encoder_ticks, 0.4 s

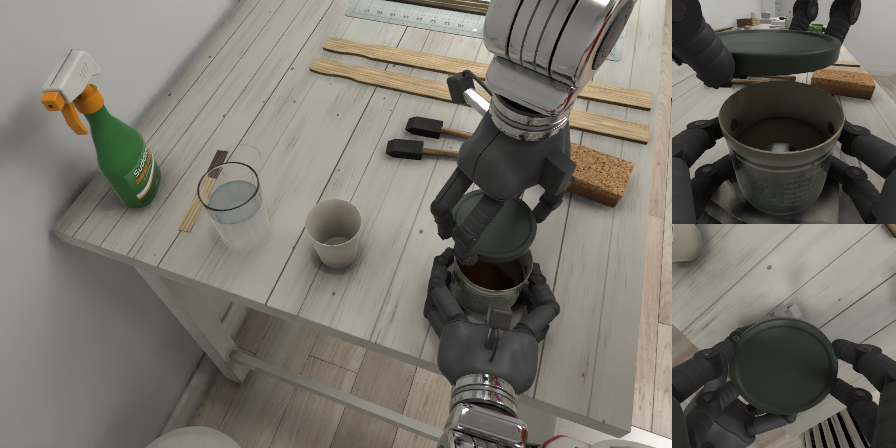R joints 113 35 -106 109 -80 80 18, 486 -126 118, 0 0 -100, -60 -80 0, 75, tips 19 -46 146, 18 45 146, -18 45 146, -18 -46 146. L joints 85 31 -114 104 -120 -11 -81, 472 -106 38, 13 -96 -26, -99 -14 0, 73, tips 18 43 146, 18 -46 147, -18 -46 147, -18 42 146. Torso joints 331. Camera 495 198 561, 27 -50 -82, -93 -37 -8
3332,2445,843,3283,1137,2953,2251,75,19,-46,146,18,45,146,-18,45,146,-18,-46,146,3013,2397,750,3228,687,1919,1128,73,18,43,146,18,-46,147,-18,-46,147,-18,42,146,331

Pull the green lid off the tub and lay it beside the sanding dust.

3320,2496,822,3168,1137,2959,2085,60,18,-9,138,18,-7,129,-18,-6,129,-18,7,129,3013,2397,750,3228,687,1919,1128,102,18,59,146,18,-58,146,-18,-59,146,-18,61,146,332
